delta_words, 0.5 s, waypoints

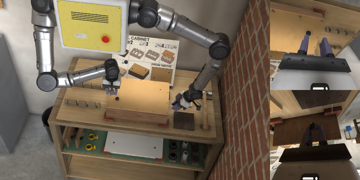R 310 1311 1116, -53 85 4, -8 0 -100, 20. L -65 1188 1110, 0 100 0, -99 0 12, 36. Base. Camera 1416, 4 73 69, 100 -5 0

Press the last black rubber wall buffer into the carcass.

R left 7 up 72 away 16 ccw 20 close 20 L right 0 B500500500
